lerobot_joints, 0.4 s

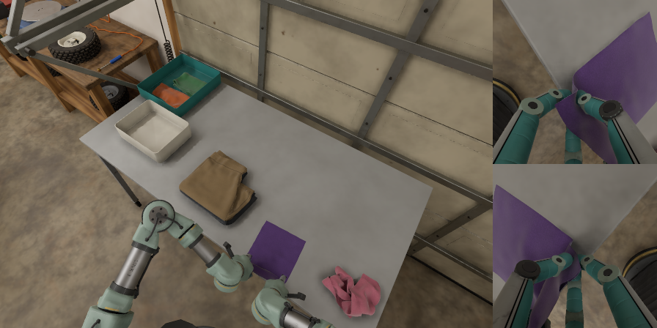R joints 109 22 -120 121 -138 77 83, 502 -76 852, 46 3 -89, -89 -5 -46, 0, tips 0 -12 147, 4 2 149, -6 3 149. L joints 105 20 -116 120 -141 85 85, 500 69 848, 46 2 -89, 89 5 46, 3, tips 0 6 149, 9 -7 148, -8 -8 148. Torso joints 271. Base. Camera 272 -99 1959, 45 33 -83, 59 -81 0
{"right_j1.pos": 108.7, "right_j2.pos": 22.0, "right_j3.pos": -120.1, "right_j4.pos": 121.4, "right_j5.pos": -138.5, "right_j6.pos": 77.3, "right_j7.pos": 82.7, "right_grip.pos": 0, "right_thumb_x.pos": 0.0, "right_thumb_y.pos": -12.2, "right_thumb_z.pos": 147.2, "right_index_x.pos": 4.5, "right_index_y.pos": 2.5, "right_index_z.pos": 149.0, "right_middle_x.pos": -5.6, "right_middle_y.pos": 2.5, "right_middle_z.pos": 148.9, "left_j1.pos": 105.4, "left_j2.pos": 20.3, "left_j3.pos": -116.1, "left_j4.pos": 119.9, "left_j5.pos": -140.5, "left_j6.pos": 85.5, "left_j7.pos": 84.8, "left_grip.pos": 2, "left_thumb_x.pos": 0.0, "left_thumb_y.pos": 6.0, "left_thumb_z.pos": 149.3, "left_index_x.pos": 9.3, "left_index_y.pos": -6.8, "left_index_z.pos": 148.0, "left_middle_x.pos": -7.7, "left_middle_y.pos": -8.0, "left_middle_z.pos": 147.6, "t1.pos": 270.6, "forward.pos": 0.0, "left.pos": 0.0, "turn_left.pos": 0.0}

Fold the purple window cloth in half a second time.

{"right_j1.pos": 111.5, "right_j2.pos": 22.4, "right_j3.pos": -116.7, "right_j4.pos": 106.2, "right_j5.pos": -114.9, "right_j6.pos": 73.9, "right_j7.pos": 57.6, "right_grip.pos": 2, "right_thumb_x.pos": 0.0, "right_thumb_y.pos": -1.4, "right_thumb_z.pos": 142.2, "right_index_x.pos": -12.1, "right_index_y.pos": -7.3, "right_index_z.pos": 138.2, "right_middle_x.pos": 11.3, "right_middle_y.pos": -6.4, "right_middle_z.pos": 138.0, "left_j1.pos": 107.5, "left_j2.pos": 21.1, "left_j3.pos": -111.7, "left_j4.pos": 107.5, "left_j5.pos": -122.6, "left_j6.pos": 84.9, "left_j7.pos": 69.5, "left_grip.pos": 0, "left_thumb_x.pos": 0.0, "left_thumb_y.pos": -9.9, "left_thumb_z.pos": 140.8, "left_index_x.pos": -4.6, "left_index_y.pos": 3.1, "left_index_z.pos": 139.8, "left_middle_x.pos": 5.3, "left_middle_y.pos": 2.7, "left_middle_z.pos": 138.8, "t1.pos": 270.6, "forward.pos": -0.1, "left.pos": 0.0, "turn_left.pos": 0.0}
